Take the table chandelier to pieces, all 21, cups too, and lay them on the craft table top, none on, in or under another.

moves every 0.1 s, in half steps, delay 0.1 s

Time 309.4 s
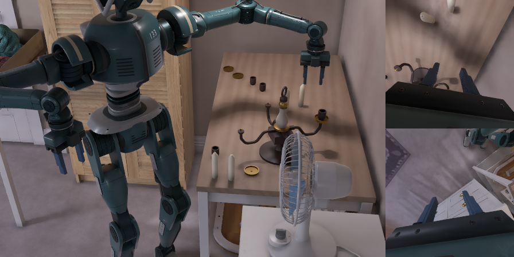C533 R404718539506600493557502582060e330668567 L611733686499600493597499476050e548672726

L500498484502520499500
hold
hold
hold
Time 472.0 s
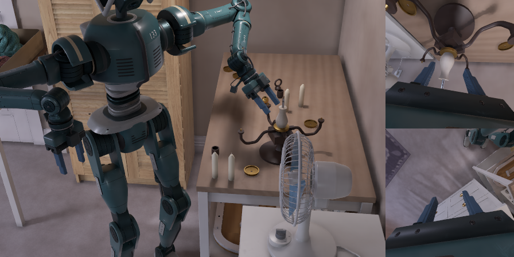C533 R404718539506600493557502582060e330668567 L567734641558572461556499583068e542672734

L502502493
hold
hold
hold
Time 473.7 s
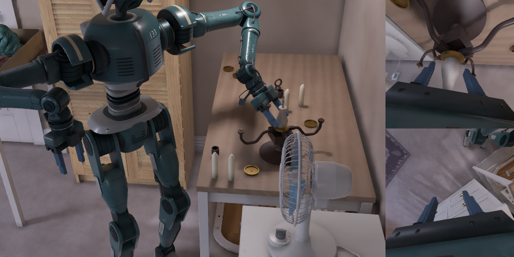C533 R404718539506600493557503582060e330667568 L575744634558571461557498582068e550673723

L505510496
hold
L500500500
hold
L500500500500500500496
hold
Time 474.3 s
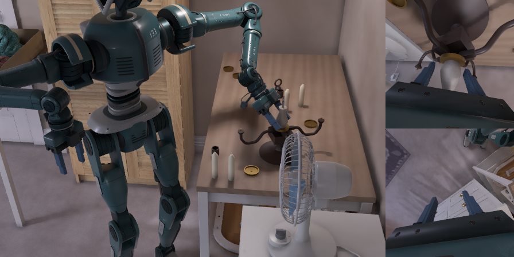C533 R404718539506600493557502582060e330667568 L575746633558571461557498582068e550673722

L500500500500500500496
L500500500500500500496
L500500500500500500496
L500500500500500500496
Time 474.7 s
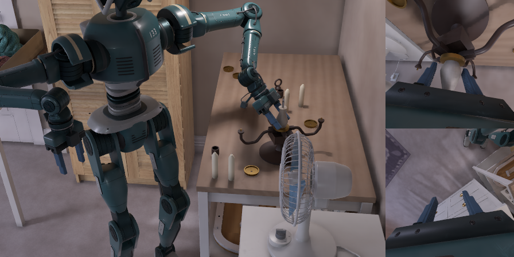C533 R404718539506600493557502582060e330667568 L575746633558571461557498582058e550673722

L500500500500500500496
L500500500500500500496
L500500500500500500496
L500500500500500500496
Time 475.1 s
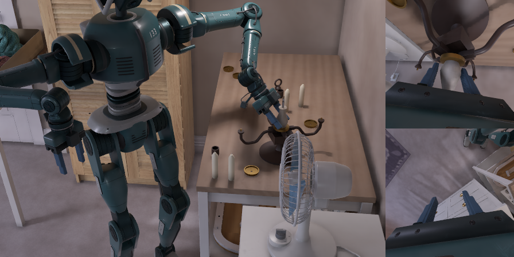C533 R404718539506600493557502582060e330667568 L575746633558571461557498582050e550673722

L500500500500500500496
L500500500500500500496
L499500498500500500496
hold
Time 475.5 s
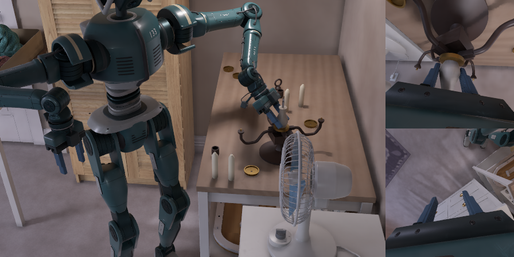C533 R404718539506600493557502582060e330667568 L576746633559571461556498583045e550673723

L499500498500500500496
L499500498500500500505
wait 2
L499494498
L499486498
L499480498
L499476498
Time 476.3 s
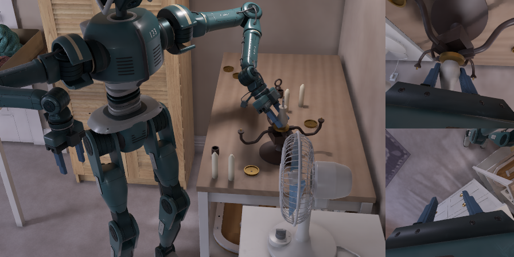C533 R404718539506600493557502582060e330667568 L576744633559571462556498583045e550673723

L499474498
L499472498
L499472498
L498476499
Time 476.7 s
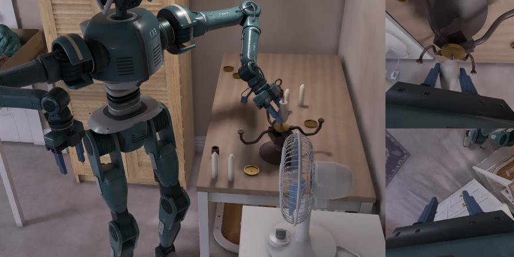C533 R404718539506600493557502582060e330667568 L576739633559571462556498583045e548672725

L499482498
L499486498
hold
hold
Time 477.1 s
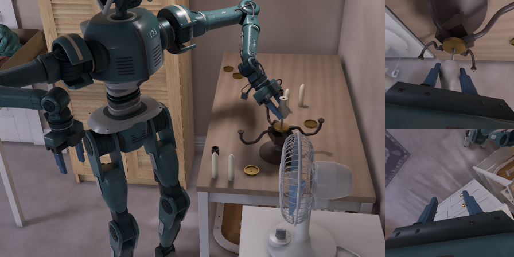C533 R404718539506600493557502582060e330667568 L576736633559571462556498583045e548671726

hold
L499492498
L499486498
L499474498
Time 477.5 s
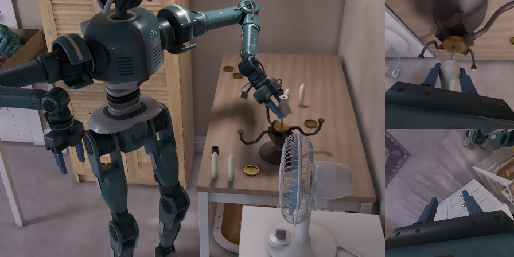C533 R404718539506600493557503582060e330667568 L576734633559571462556498583045e548671727

L499466498
L499462498
L500460500
L499460498
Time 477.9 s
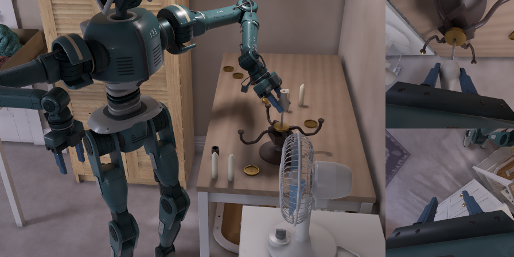C533 R404718539506600493557502582060e330667568 L576727633559571461557498582045e546671729

L499460498
L499460498
L499462498
L499466498
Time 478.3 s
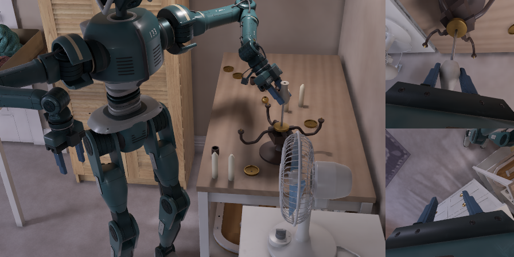C533 R404718539506600493557502582060e330667568 L576718633559571462557498582045e545670730

L499472498
L500478500
L501486502
hold
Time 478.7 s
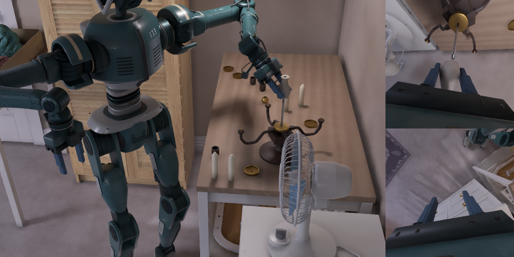C533 R404718539506600493557502582060e330667568 L575714633559571461557498582045e545670730

hold
hold
L508502506
L514502515500496500500
L521502523500494500500
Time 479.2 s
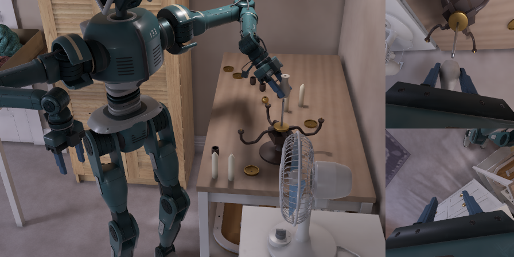C533 R404718539506600493557502582060e330667568 L577714634559571462556498583045e544670732

L525502530500492500500
L532502541500490500500
L540502549500488500500
L546504556500486500500
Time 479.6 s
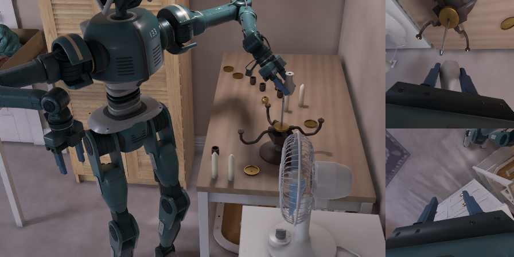C533 R404718539506600493557502582060e330667568 L583714641561571466551498586045e540670737

L548506562500484500500
L551508565500482500500
L552510569500482500500
L555512566499482498500e477504521
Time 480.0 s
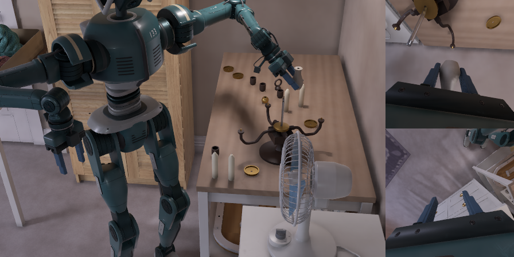C533 R404718539506600493557502582060e330667568 L593716655565571473540498592045e534669742

L558514561499484498500e485506512
L563522549500486500500e498502501
L564530536500488500500e512498491
L567540525500488500500e523500479
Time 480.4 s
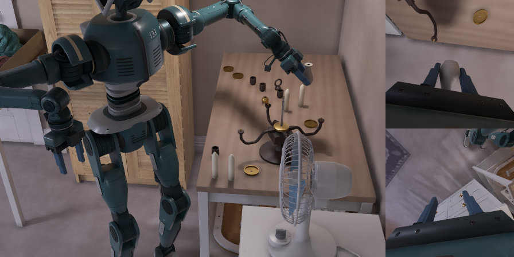C533 R404718539506600493557502582060e330668568 L605719666567571479531499595045e533670744

L571542518500490500500
L570544514500490500500
L568548514500490500500
L568548513499490498500
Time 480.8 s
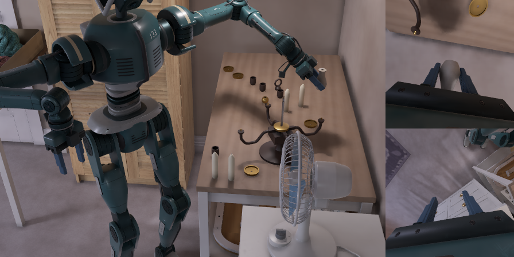C533 R404718539506600493557502582060e330668568 L619728670568571485523499597045e539670738

L565548511500490500500
L565550511500492500500
L559554513500492500500e535504447
L546564510e531506448
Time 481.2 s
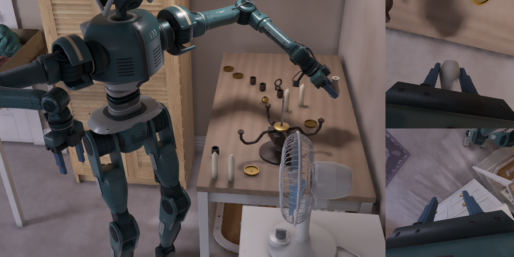C533 R404718539506600493557502582060e330668568 L634738673569571489516499599045e546672729

L528570505500496500500e527512453
L511572501e520518461
L502568499
L500562500
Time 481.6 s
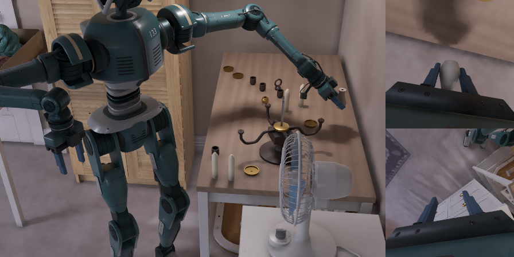C533 R404718539506600493557503582060e330668568 L641754674570571492513499599045e553675717

L500560500
L499550498
L498544501
L498536501
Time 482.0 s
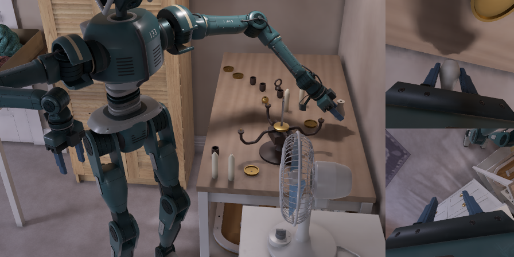C533 R404718539506600493557502582060e330668568 L641766674570571492513499599045e555680711

L499528498
L499520498
L499514498
hold
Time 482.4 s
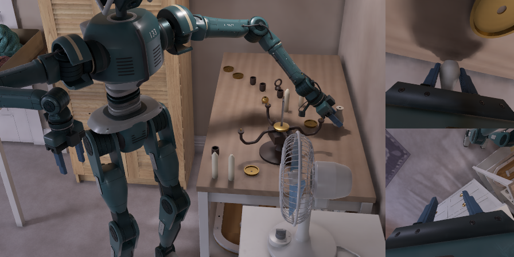C533 R404718539506600493557502582060e330668568 L641772674570571492513499599045e555683709

L500502500
hold
hold
L500504500
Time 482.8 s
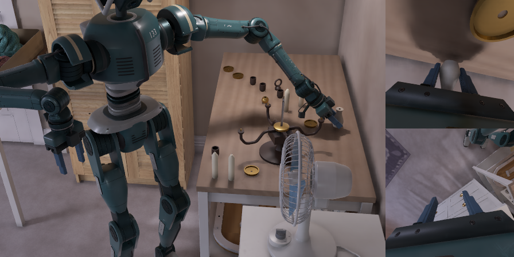C533 R404718539506600493557502582060e330668568 L641773674570571492513499599045e555683708

L500510500
L500514500
L499514498
L499512498
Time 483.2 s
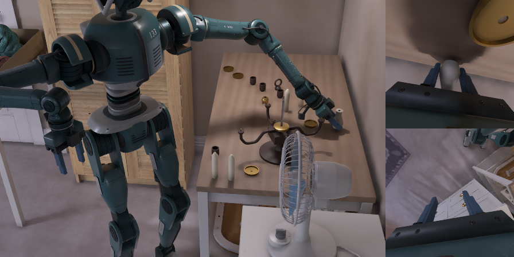C533 R404718539506600493557502582060e330668568 L641775674570571492513499599045e555685707

L501510502
hold
hold
hold
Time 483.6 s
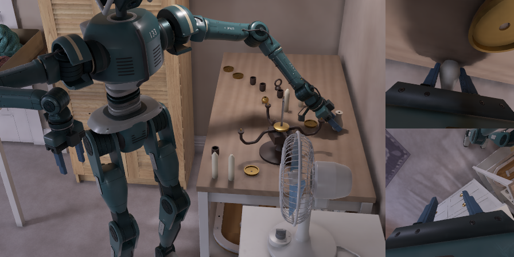C533 R404718539506600493557502582060e330668568 L641777674570571492513499599045e555686706

L500500500500500500535
hold
hold
hold
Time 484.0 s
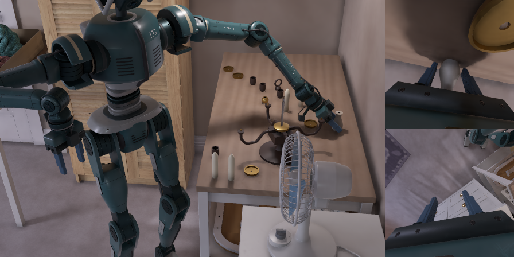C533 R404718539506600493557502582060e330668568 L641777674570571492513499599067e555686706

hold
hold
hold
hold
L492492500
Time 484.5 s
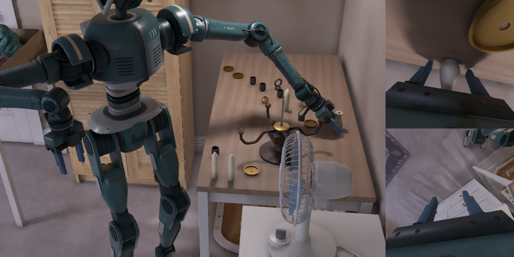C533 R404718539506600493557502582060e330668568 L641777674570571492513499599080e555686706

L484484500
L474472505
L466466505
L456456506
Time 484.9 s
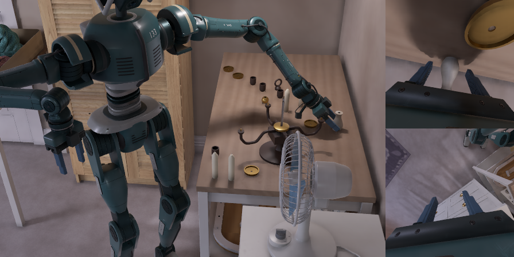C533 R404718539506600493557502582060e330668568 L636771675570571492513499599080e553681713

L449448504
L447436504
L448426500
L448422500
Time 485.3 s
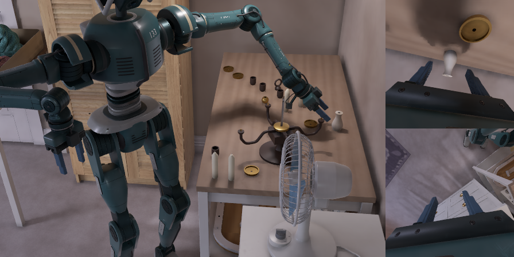C533 R404718539506600493557502582060e330668568 L626760676570571492513499599080e549676723

L448418498
L449418497500502500500
L447422496500504500500
L434444487500508500500
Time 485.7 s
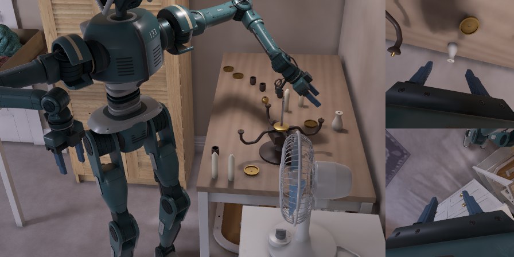C533 R404718539506600493557502582060e330668568 L613741675570571491514499599080e539668738

L421466478500514500500e466492534
L412484472500520500500
L409492469500522500500
L404496468500522500500
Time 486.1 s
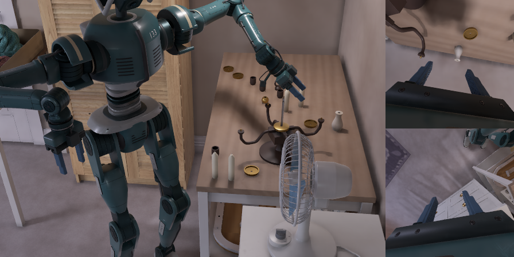C533 R404718539506600493557502582060e330668568 L595736670568571482527499596080e532666744

L404496466500522500500
L404494466501522502500
L410494467501520502500e488502509
L426498456500520500500
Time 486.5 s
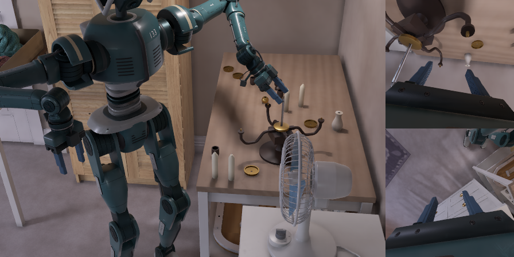C533 R404718539506600493557502582060e330668567 L574734662564571472542498591080e529665747

L447506444500520500500
L467516434501516502500
L483520430500514500500
L493520438500510500500
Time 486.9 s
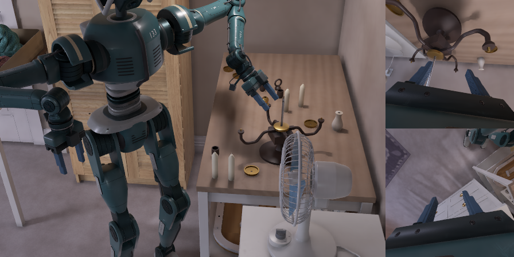C533 R404718539506600493557502582060e330668568 L567736651561571465552498586080e535667742

L497520451500508500500
L502518462500506500500
L507516471
L507512481
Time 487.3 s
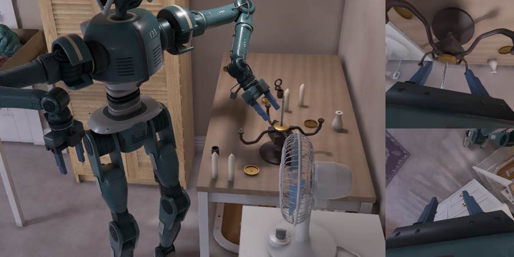C533 R404718539506600493557502582060e330668568 L567741641559571462556498583080e545672731

L506508490500502500500
L503504495
hold
hold
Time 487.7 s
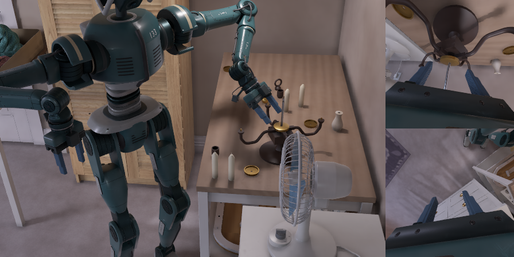C533 R404718539506600493557502582060e330668568 L567742639559571461557498582080e546672729

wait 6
L505508496
L511514493
L518522489
L523524485
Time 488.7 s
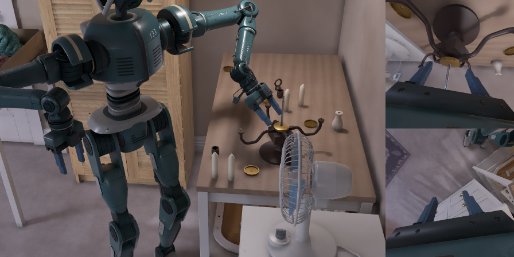C533 R404718539506600493557502582060e330668568 L569745638559571461557498582080e547673727

L524526483
L522526483
L517520487
L512514491
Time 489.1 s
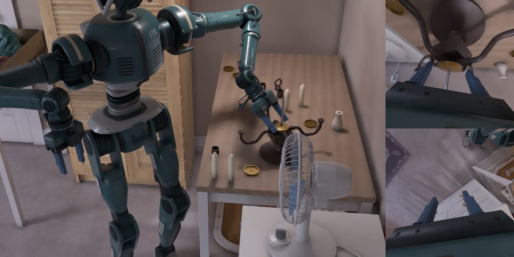C533 R404718539506600493557502582060e330668568 L574750634559571461557498582080e550675722

hold
hold
hold
L500500500500500500496
hold
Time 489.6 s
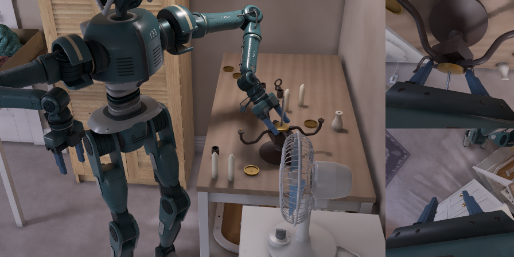C533 R404718539506600493557502582060e330668568 L575751634559571461557498582080e550676722

L500500500500500500496
hold
L500500500500500500496
hold
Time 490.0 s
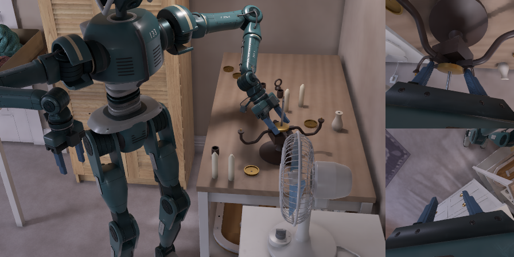C533 R404718539506600493557502582060e330668568 L575751634559571461557498582070e550676722

L500500500500500500496
hold
L500500500500500500496
hold
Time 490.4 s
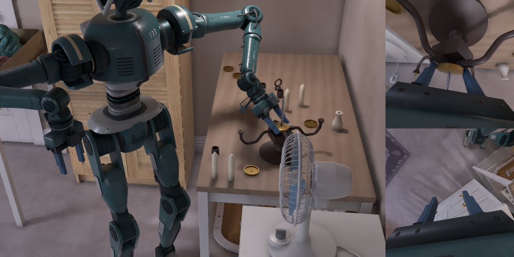C533 R404718539506600493557502582060e330668568 L575751634559571461557498582062e550676722

L500500500500500500496
hold
L500500500500500500496
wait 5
L498494501
